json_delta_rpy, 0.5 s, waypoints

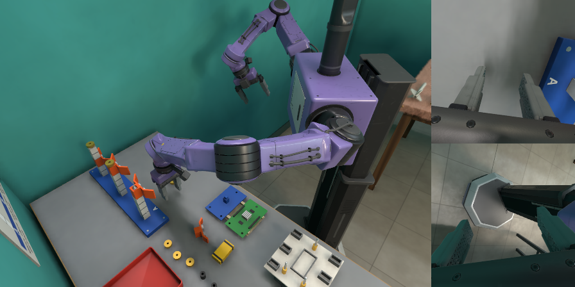R 255 -222 191, -49 -1 -87, -86 16 48, 94. L 564 201 42, 0 0 -100, 63 78 0, 50. Base. Camera 305 772 758, 11 -76 -64, -99 -10 -6

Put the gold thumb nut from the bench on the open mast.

{"right": {"position": {"x": -0.1, "y": 0.1, "z": 0.1}}, "left": {"position": {"x": 15.2, "y": -75.6, "z": -4.0}}, "base": {"forward": -0.1, "left": 0.0, "turn_left": 0.0}}
